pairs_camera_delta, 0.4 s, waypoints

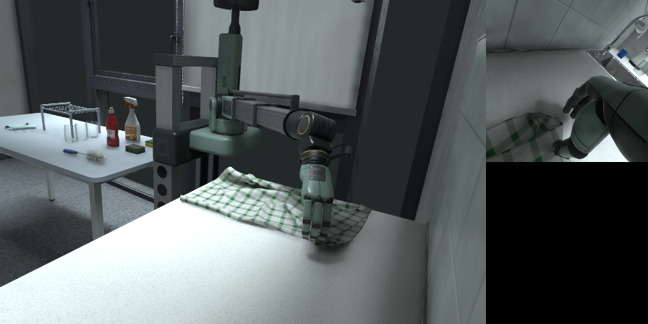R 160 146 704, -8 97 23, -11 22 -97, 46, tips 15 16 124, 21 78 125, 4 78 125, -13 78 122. Camera 1292, 7 -95 -30

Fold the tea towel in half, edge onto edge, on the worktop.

position x=-4 y=+24 z=+9 rotation rx=+1.1 ry=+0.9 rz=+0.1 grip=+1 thumb thumb_x=+0 thumb_y=+0 thumb_z=+0 index index_x=+0 index_y=+0 index_z=+0 middle middle_x=+0 middle_y=+0 middle_z=+0 ring ring_x=+0 ring_y=+0 ring_z=+0
